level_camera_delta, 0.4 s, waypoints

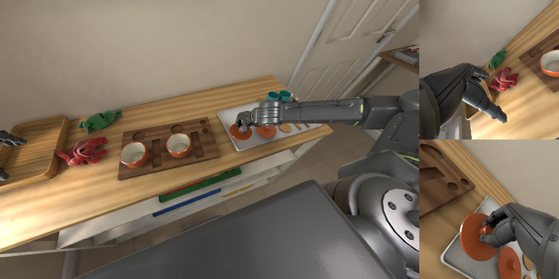R 139 480 391, 0 100 0, -34 0 94, 14, tips 13 24 104, 21 50 106, 5 51 105, -8 34 49, -18 33 44. L -477 301 158, 0 100 0, 34 0 -94, 81, tips 13 10 103, 18 -89 104, 3 -90 105, -11 -90 102, -24 -88 86. Base. Head -20 55. Camera 1412, 0 82 57, 100 0 0

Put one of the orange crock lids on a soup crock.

R419454477500499499486t503525490i497487495m499488494r500501499l500501499 L499500500500500500500 B500500500 E501500
